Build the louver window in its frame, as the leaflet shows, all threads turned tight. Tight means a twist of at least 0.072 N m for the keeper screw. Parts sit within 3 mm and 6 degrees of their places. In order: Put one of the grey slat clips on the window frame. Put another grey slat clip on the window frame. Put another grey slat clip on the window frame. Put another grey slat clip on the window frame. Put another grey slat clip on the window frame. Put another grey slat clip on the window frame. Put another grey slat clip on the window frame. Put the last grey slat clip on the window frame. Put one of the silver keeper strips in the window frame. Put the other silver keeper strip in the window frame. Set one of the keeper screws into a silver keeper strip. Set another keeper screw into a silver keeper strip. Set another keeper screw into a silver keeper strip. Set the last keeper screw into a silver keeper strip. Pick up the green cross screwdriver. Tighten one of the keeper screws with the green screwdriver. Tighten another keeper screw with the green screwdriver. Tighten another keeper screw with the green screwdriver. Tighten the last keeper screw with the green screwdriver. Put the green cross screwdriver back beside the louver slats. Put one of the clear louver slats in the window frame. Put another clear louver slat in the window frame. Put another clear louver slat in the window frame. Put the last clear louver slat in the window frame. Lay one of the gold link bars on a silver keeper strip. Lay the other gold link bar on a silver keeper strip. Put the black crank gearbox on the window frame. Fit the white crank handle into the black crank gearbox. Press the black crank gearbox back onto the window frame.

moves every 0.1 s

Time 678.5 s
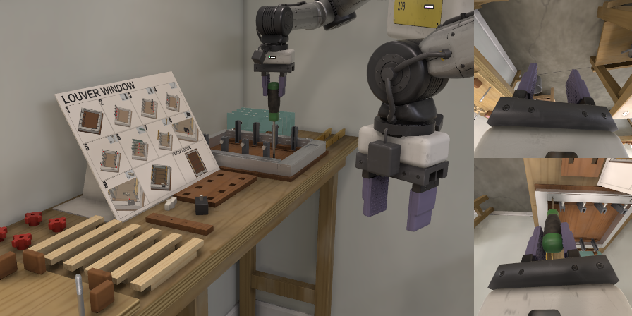C516 R520560596500600500404500526029e568508662 L546567410500600499566500425052e602484363

R501494499500496501500 L500500500
R499488498500492500500 L497500504500502501500
R499484499499489500500 L494501508499504502500
R499485496500486500500 L489501513499506503500
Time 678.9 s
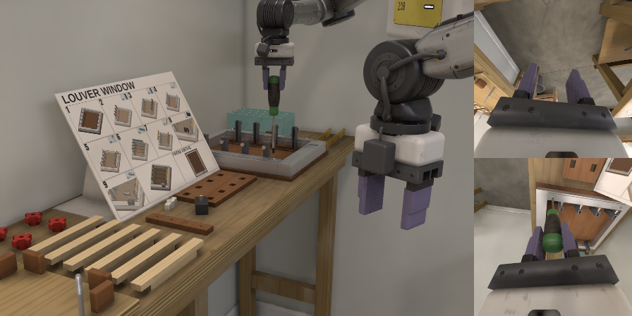C516 R520555596499600500401500513029e567506663 L545567412498600499563500422052e601486363

R500487495500483500500 L485502517499508505500
R497492489500482500500 L481503520499510506500
R496497488500481500500 L480504524498512507500
R495500485500481500500 L479504526498513508500
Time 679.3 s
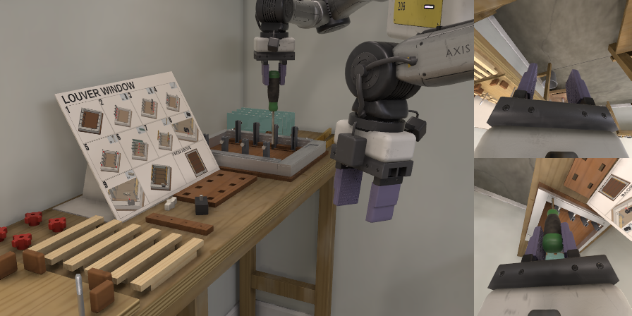C516 R519552591500600500401500486029e564511660 L536568421488599497549504413052e595496364

R495501486500481500500 L478504527498514508500
R495501486500481500500 L476505528498514508500
R495501487500482500500 L476505529498514508500
R495500486500482500500 L476504530498513508500
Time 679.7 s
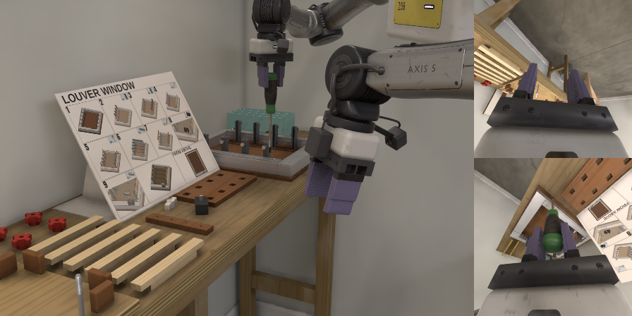C516 R517552585500600500409500460029e558519655 L526570433476597498530506405052e585509368

R495500485500481500500e484508490 L476503530498513508500
R495501485500481500500e483502492 L477503529498514508500
R495501486500481500500 L478503529498514508500
R496500487499481500500e484505492 L478503529498514508500
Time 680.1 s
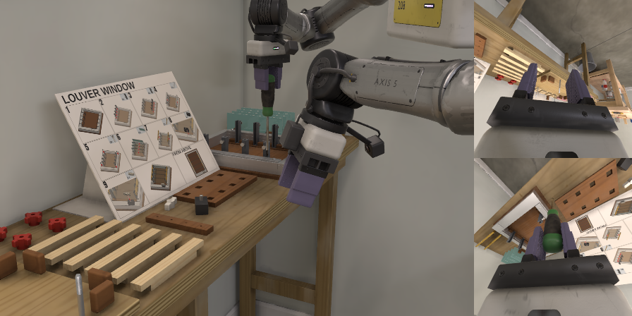C516 R515553579500600500424500435029e551522651 L516572446465594501509505401052e575520374

R496500487499481500500e483499493 L477503530498514508500e476518516
R495500486500481500500 L478503531499513509500
R495500485500481500500e484502489 L479501531500513509500
R496501484500481500500e482498491 L484502530501512509500
